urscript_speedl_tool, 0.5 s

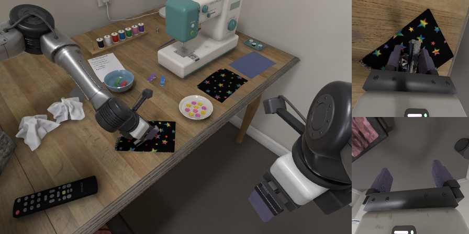R 178 321 136, 2 100 6, 90 -4 44, 94. L -86 567 451, 41 83 38, 68 0 -73, 43. Base. Camera 590, 1 74 67, 100 -2 0

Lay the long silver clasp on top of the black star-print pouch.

speedl(in_tool([0.000, 0.000, 0.000, 0.00, 0.00, 0.00]), a=5) # right
rq_move(0) # right
speedl(in_tool([-0.001, 0.000, 0.001, 0.00, 0.00, 0.00]), a=5) # left
rq_move(96) # left
set_base([0.000, 0.000, 0.000])
